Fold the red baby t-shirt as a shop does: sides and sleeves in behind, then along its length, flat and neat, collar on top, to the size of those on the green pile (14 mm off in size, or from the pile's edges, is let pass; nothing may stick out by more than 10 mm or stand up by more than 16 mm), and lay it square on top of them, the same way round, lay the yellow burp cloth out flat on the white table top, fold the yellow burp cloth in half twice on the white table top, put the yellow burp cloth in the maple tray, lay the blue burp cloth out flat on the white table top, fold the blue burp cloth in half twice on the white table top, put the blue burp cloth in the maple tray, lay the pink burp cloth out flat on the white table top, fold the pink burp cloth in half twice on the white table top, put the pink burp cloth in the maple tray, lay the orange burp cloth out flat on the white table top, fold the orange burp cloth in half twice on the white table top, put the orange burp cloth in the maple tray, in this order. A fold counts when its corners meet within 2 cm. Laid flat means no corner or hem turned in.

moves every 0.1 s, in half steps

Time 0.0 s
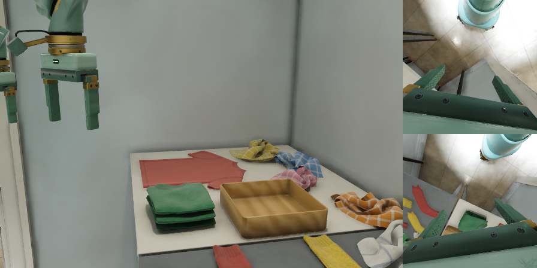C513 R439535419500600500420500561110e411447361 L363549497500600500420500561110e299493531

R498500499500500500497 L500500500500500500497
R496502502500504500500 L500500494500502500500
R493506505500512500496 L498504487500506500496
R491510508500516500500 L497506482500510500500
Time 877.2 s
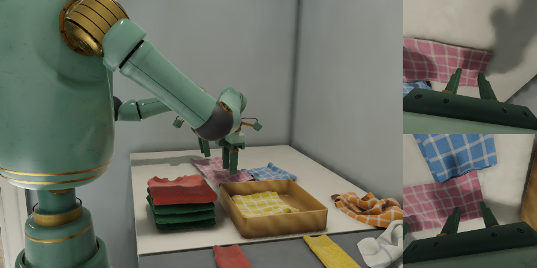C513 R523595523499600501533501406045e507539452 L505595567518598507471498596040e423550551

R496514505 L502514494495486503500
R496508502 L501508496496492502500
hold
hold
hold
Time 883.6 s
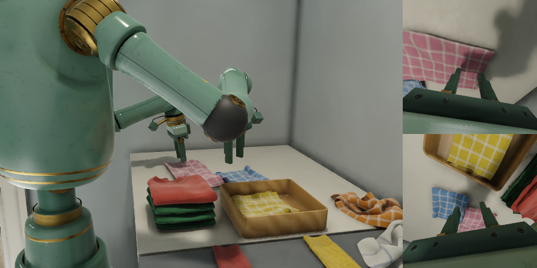C513 R525577499503599511435510425045e511532423 L483597561516599502469503595040e406561543

R527496484508528509500 L504498511497502503500
R524498487508528509500 L502498510
R524500487508526509500 L501498511499500502500
R523500485508524506500 L501500511499502502500
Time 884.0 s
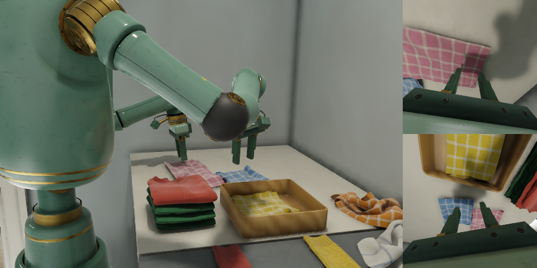C513 R531577496499599516420509440045e511531419 L484597563514599501470504595040e408560545

R521500484508524506500 L502500513497502500500
R520498486506524508500 L502498513
R517498486505522507500 L504498511499500502500
R516500487505520507500 L504500511499502502500
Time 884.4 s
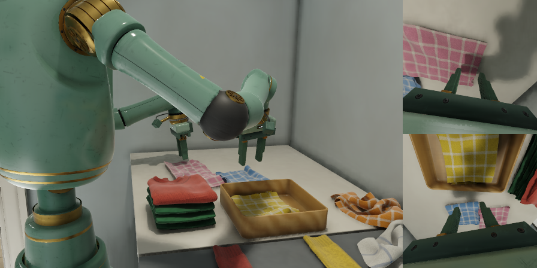C513 R535577493497598521410506456045e510529414 L485597566513599499471505595040e410559547

R516500490506518505503 L504498508
R515498492505516504500 L501498508499500502500
R512498492505514504496 L501500508
R507500495
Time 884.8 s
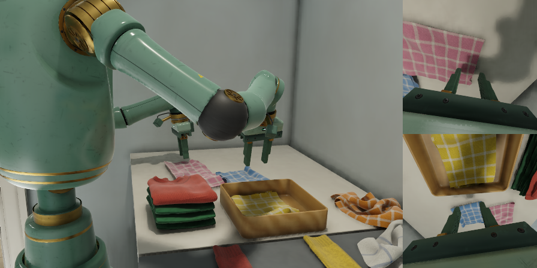C513 R538577491496597525406505467043e509528412 L485597568512599498471505596040e411558548

hold
hold
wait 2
L500502500
L502510501
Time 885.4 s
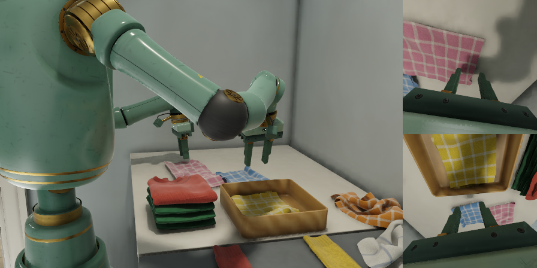C513 R538577491496597525406505466043e509528412 L485597568512599498471505596040e411558549

L503516503498500499500
L503520503
L502520504
L502518504501500498500
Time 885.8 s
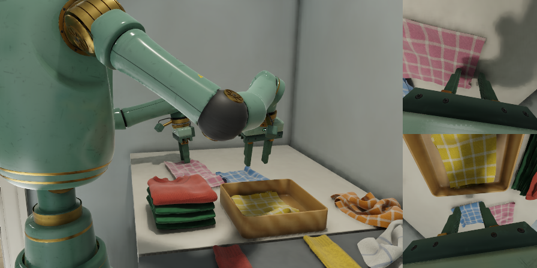C513 R538577491496597525406505466043e509529412 L486602569513599498471506595040e410558550

L502512501
L500508500
L500506500
hold
L500504500
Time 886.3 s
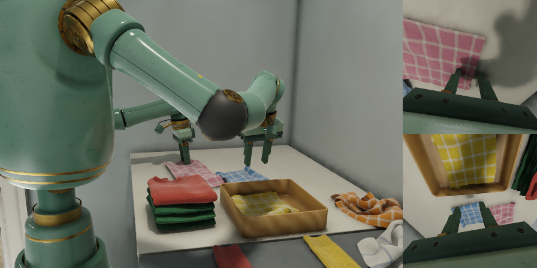C513 R538577491496597525406505466043e509528412 L486603569513599498471505596040e410558551

hold
R500498500 L500502500
hold
L501502498498500499495
L501502496
L501502496498500499496
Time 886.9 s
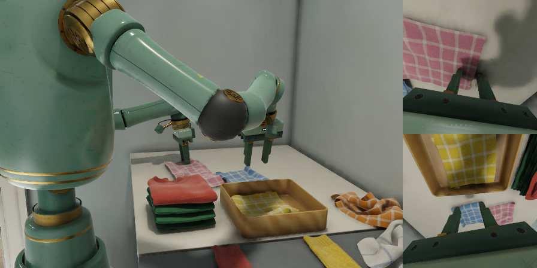C513 R538577491496597525406505466043e509528412 L486603569513599498471506596035e410558551

L501504493
L501502493500500500495
L502502491
L502502491498500499495
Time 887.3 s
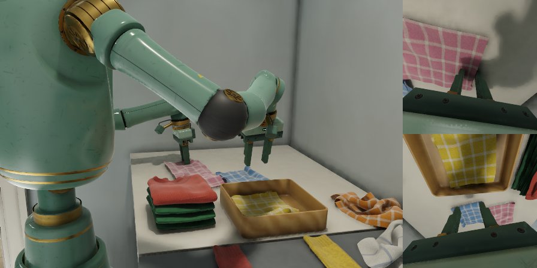C513 R538577491496597525406505466043e509528412 L487603568513599498471505596026e410558550

L502502491
L501504493500500500496
hold
L500502494499500502495
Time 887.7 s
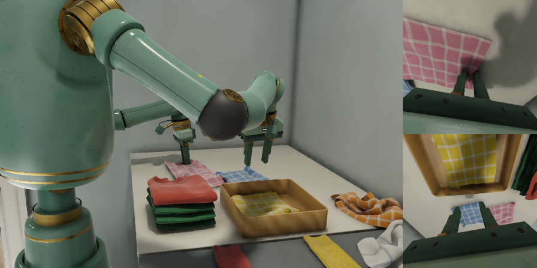C513 R538577491496597525406505466043e509528412 L487603567514599498471506596017e410558550

L501504493
L501504496500500500497
L500502494
L500502494500500500497
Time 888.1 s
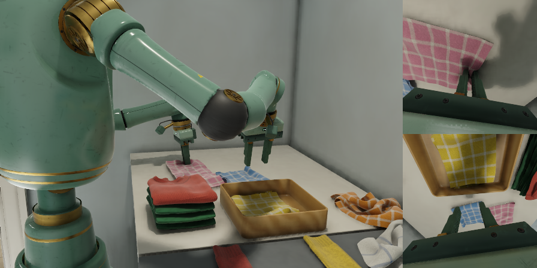C513 R538577491496597525406505466043e509528412 L488603566513599498471506596010e411558549

L501504496
L500504497500500500495
hold
hold
L498502499
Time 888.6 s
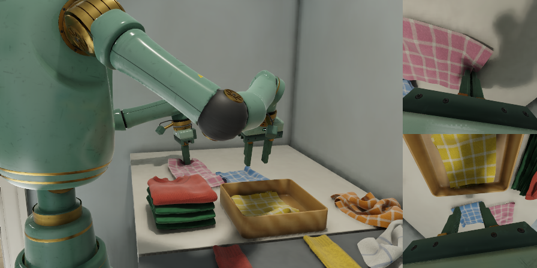C513 R538577491496597525406505466043e509528412 L488603565513599498471506596002e411558549

hold
L498504499
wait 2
Le496500515
Le489498543
L500502500e487492565
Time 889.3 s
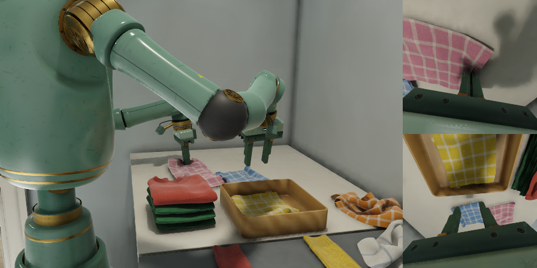C513 R538577491496597525406505466043e509528412 L488603565513599498471506596002e410558553

Le487484571
Le490478570
Le494474569
Le499470567
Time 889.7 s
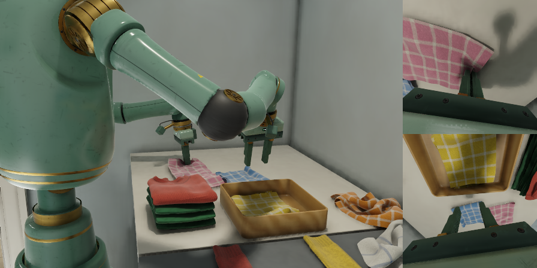C513 R538577491496597525406505466043e509528412 L488603565513599498471505596002e409553568

L498504499e501464564
Le505460559
L498494499501500498500e505466544
L498480496504498498500e502482523
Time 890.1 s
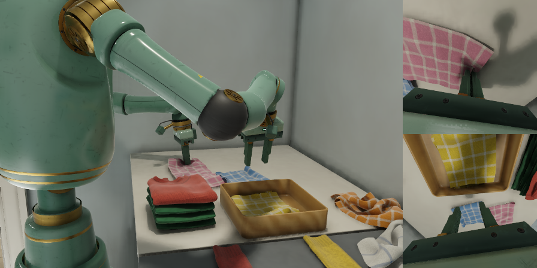C513 R538577491496597525406505466043e509528412 L488603565514599499471505596002e409546580

L499468492508498496500
L501460490511498496500
L504456485512498495500
L507456480514498496500
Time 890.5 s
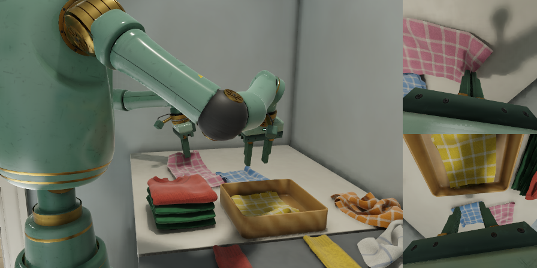C513 R538577491496597525406505466043e509528412 L488594562517598507470499595002e410544581

L508460475514498496500
L509462471515498494500
L511466465517498496500
L512470458517498499500
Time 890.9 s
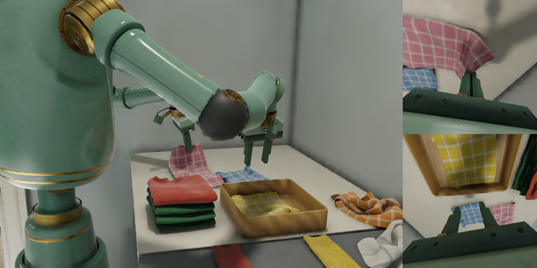C513 R538577491496597525406505466043e509528412 L490586556521596518468489594002e415543578

L514468449516498500500e544488469
L515468442516498500500e547484466
L513476441514498499500
L514488444511498499500
